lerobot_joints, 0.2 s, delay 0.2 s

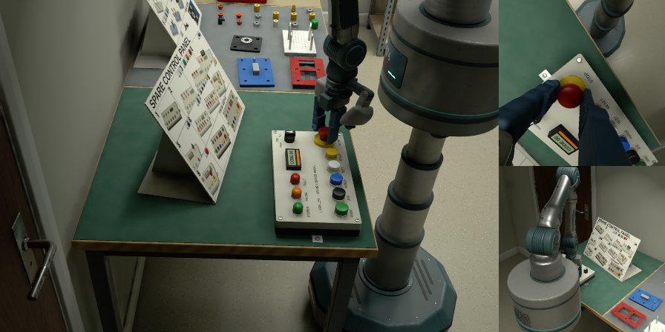R joints -22 60 133 -1 -12 -7, 333 124 75, -1 0 -100, -50 86 0, 37. Torso joints 463. Base. Camera 691 1227 911, -10 -76 -64, -99 10 4
{"j1.pos": -22.1, "j2.pos": 59.6, "j3.pos": 133.0, "j4.pos": -1.0, "j5.pos": -12.1, "j6.pos": -7.2, "grip.pos": 42, "t1.pos": 462.9, "forward.pos": 0.0, "left.pos": 0.0, "turn_left.pos": 0.0}

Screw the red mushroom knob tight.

{"j1.pos": -21.1, "j2.pos": 59.4, "j3.pos": 130.9, "j4.pos": -1.1, "j5.pos": -10.3, "j6.pos": 42.4, "grip.pos": 31, "t1.pos": 462.9, "forward.pos": 0.0, "left.pos": 0.1, "turn_left.pos": 0.0}
